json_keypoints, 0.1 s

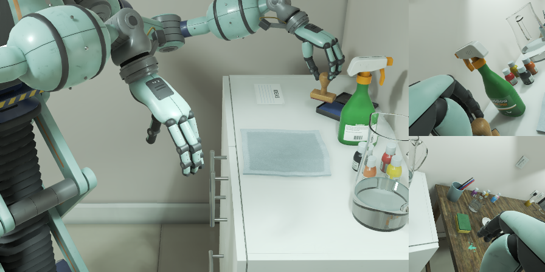R 499 89 217, 0 0 -100, 100 0 0, 96, tips 15 -12 123, 21 106 124, 4 106 125, -13 107 122. L 399 701 122, 33 2 -94, -94 -8 -33, 23, tips 15 -26 124, 21 -65 126, 3 -64 125, -12 -59 122. Camera 1137 -483 765, -60 61 -52, 71 70 0
{"right": {"points": [499.3, 88.9, 337.1, 441.4, 88.8, 217.1, 557.4, 88.9, 217.2], "thumb": [14.9, -12.0, 123.1], "index": [21.1, 105.6, 124.2], "middle": [3.9, 106.3, 125.3], "ring": [-12.6, 106.7, 121.6]}, "left": {"points": [359.2, 699.3, 234.8, 378.4, 699.6, 114.4, 419.1, 703.2, 128.6], "thumb": [15.1, -26.3, 124.3], "index": [21.3, -65.0, 125.6], "middle": [3.4, -64.1, 125.3], "ring": [-12.3, -58.9, 121.6]}}

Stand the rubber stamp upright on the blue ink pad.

{"right": {"points": [499.3, 88.8, 337.1, 441.4, 88.7, 217.0, 557.4, 88.8, 217.1]}, "left": {"points": [373.8, 728.3, 232.7, 400.7, 725.4, 114.9, 427.4, 723.8, 124.5], "thumb": [16.3, -42.9, 120.2], "index": [20.6, -54.0, 122.5], "middle": [3.8, -58.4, 123.3], "ring": [-12.3, -59.7, 121.6]}}
